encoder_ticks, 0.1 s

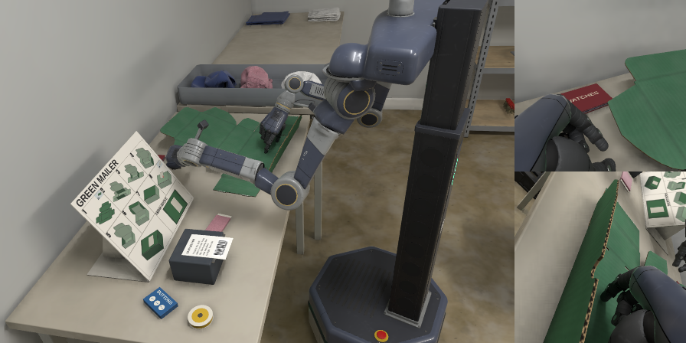R joints 24 23 -45 93 45 -81 -70, 457 -32 17, 27 0 -96, -1 100 0, 49, tips 14 3 125, 15 91 125, 6 43 74, -10 41 66, -22 39 60. L joints 42 35 -34 70 57 -54 1, 633 246 62, 21 -59 -78, -98 -15 -14, 2, tips 15 -34 124, 16 -59 125, 6 -44 75, -10 -40 66, -21 -39 60. Torso joints 545. Base. Camera -253 1123 812, 47 -69 -56, -85 -52 -8
2320,2305,1541,3111,2558,1128,1257,49,14,3,125,15,91,125,6,43,74,-10,41,66,-22,39,60,2521,2444,1656,2847,2691,1432,2056,2,15,-34,124,16,-59,125,6,-44,75,-10,-40,66,-21,-39,60,545,0,0,2048

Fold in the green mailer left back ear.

2321,2298,1540,3073,2565,1142,1229,50,20,2,125,19,91,126,6,44,74,-10,40,65,-22,39,60,2499,2437,1663,2856,2612,1456,2187,2,15,-34,124,16,-60,125,6,-44,75,-10,-39,66,-21,-40,60,544,0,0,2048
